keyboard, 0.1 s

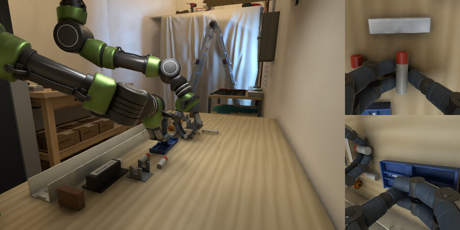R -27 203 594, 23 79 58, -28 62 -73, 0, tips 0 -5 144, 12 -2 143, -12 -2 144. L 55 229 687, 2 100 4, 87 0 -49, 13, tips 0 14 145, 12 -17 146, -12 -14 146. Base. Camera 246, 0 22 97, 100 0 0

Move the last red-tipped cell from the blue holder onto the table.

R> thumb 0 1 -1 L> z12 thumb 0 5 0 index 0 -3 0 middle 0 -4 -1
